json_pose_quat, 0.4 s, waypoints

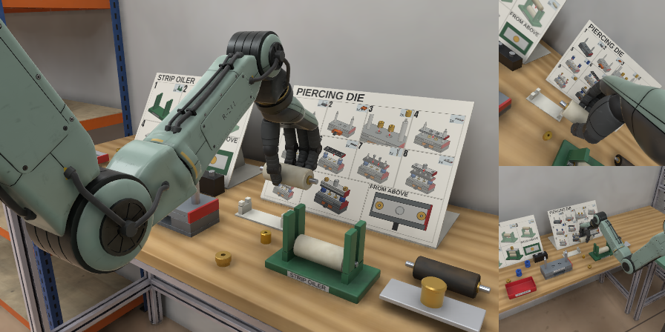R 714 33 147, 1 0 -100, 100 -1 1, 32, tips 21 30 149, 26 82 150, 5 81 150, -16 80 145. Base. Camera 45 -358 428, 77 55 -33, 57 -82 -1
{"arm": {"position": [0.714, 0.033, 0.147], "rotation": [0.003, 0.710, 0.705, 0.004], "gripper": 0.032, "thumb": [0.021, 0.030, 0.149], "index": [0.026, 0.082, 0.150], "middle": [0.005, 0.081, 0.150], "ring": [-0.016, 0.080, 0.145]}, "base": [0.000, 0.000, 0.000]}

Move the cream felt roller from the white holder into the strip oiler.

{"arm": {"position": [0.648, -0.078, 0.143], "rotation": [0.002, 0.706, 0.708, -0.001], "gripper": 0.018, "thumb": [0.023, 0.073, 0.131], "index": [0.026, 0.057, 0.142], "middle": [0.006, 0.067, 0.145], "ring": [-0.016, 0.075, 0.144]}}
